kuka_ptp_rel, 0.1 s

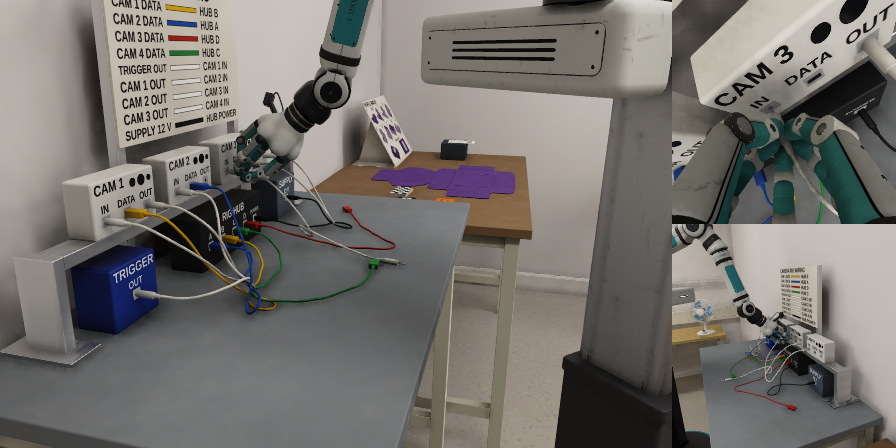R joints -16 57 102 135 31 20, 670 270 169, 52 53 -67, -47 -48 -74, 12, tips 0 -13 147, 12 -4 147, 9 11 147, -8 11 147, -11 -4 146. Torso joints 930. Base. Camera -434 651 401, 84 -45 -29, -47 -88 0

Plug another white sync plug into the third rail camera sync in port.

PTP_REL {A1 -0.11, A2 0.04, A3 -0.51, A4 -0.42, A5 -0.37, A6 0.60}
GRIP(0.0)
SET_thumb({thumb_x 0.0, thumb_y 3.6, thumb_z -1.5})
SET_index({index_x -5.0, index_y 2.4, index_z -3.6})
SET_middle({middle_x -3.4, middle_y -5.2, middle_z -3.4})
SET_ring({ring_x 3.2, ring_y -4.2, ring_z -3.4})
SET_little({little_x 6.1, little_y 1.4, little_z -3.5})
